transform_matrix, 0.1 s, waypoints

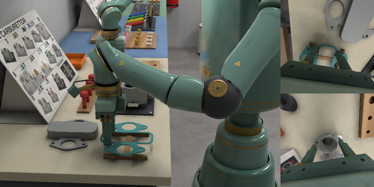R 397 -367 39, 0 0 -100, -96 28 0, 72. L 484 161 37, 0 0 -100, -28 -96 0, 59. Base. Camera 590 1008 529, -20 -89 -40, -98 22 -1
right matrix: -0.275 -0.961 0.001 0.397 -0.961 0.275 0.001 -0.367 -0.001 -0.001 -1.000 0.039; gripper: 0.072
left matrix: 0.959 -0.284 0.000 0.484 -0.284 -0.959 0.003 0.161 -0.001 -0.003 -1.000 0.037; gripper: 0.059
base: 0.000 0.000 0.000

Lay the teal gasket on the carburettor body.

right matrix: -0.275 -0.961 0.001 0.397 -0.961 0.275 0.001 -0.368 -0.001 -0.001 -1.000 0.040
left matrix: 0.961 -0.278 -0.003 0.484 -0.278 -0.961 0.002 0.161 -0.003 -0.001 -1.000 0.038; gripper: 0.056
